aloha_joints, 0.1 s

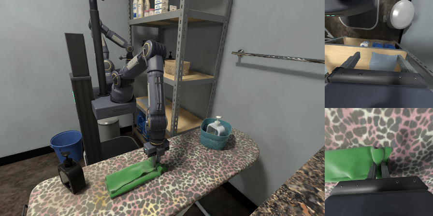R joints 76 41 -23 90 28 34 -23, 48 -652 663, 0 0 -100, 100 2 0, 14. L joints -20 -6 -21 131 -27 57 15, 281 261 897, 0 0 -100, 0 100 0, 110. Torso joints 428. Camera -237 -1126 1197, 50 77 -41, 85 -53 4
[-0.353, -0.103, -0.367, 2.293, -0.468, 0.994, 0.256, 1.00, 1.324, 0.713, -0.402, 1.574, 0.487, 0.588, -0.405, 0.12, 0.428]

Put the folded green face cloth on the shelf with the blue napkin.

[-0.353, -0.103, -0.367, 2.293, -0.468, 0.995, 0.256, 1.00, 1.316, 0.687, -0.414, 1.585, 0.475, 0.605, -0.398, 0.07, 0.428]
